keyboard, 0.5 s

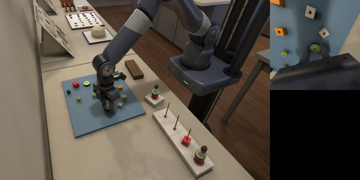R -99 566 518, 0 100 0, 81 0 -59, 35. Base. Camera 590, 3 66 75, 100 -5 0

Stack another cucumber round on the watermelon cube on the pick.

> d15 r48 s9 x3
